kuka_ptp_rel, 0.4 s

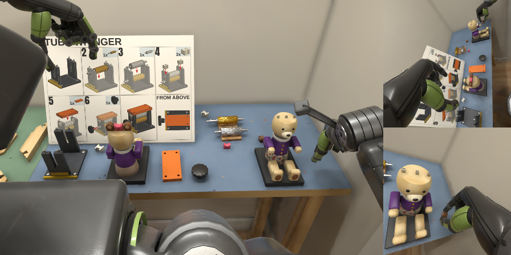R joints 133 114 -116 119 62 -72 44, 369 -527 77, 17 10 -98, 83 -55 8, 5, tips 15 32 124, 16 59 125, 7 45 63, -10 42 56, -22 42 51. L joints 136 31 -95 100 121 -66 18, 389 1 321, 0 0 -100, -57 82 -1, 43, tips 15 -7 124, 15 -86 125, 6 -43 74, -10 -41 65, -21 -39 60. Torso joints 283. Camera -109 -205 546, 78 -3 -62, -4 -100 0

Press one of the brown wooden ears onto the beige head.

R: PTP_REL {A1 0.84, A2 -4.31, A3 6.86, A4 -0.73, A5 3.21, A6 -7.66, A7 2.61}
R: GRIP(0.0)
L: GRIP(42.9)
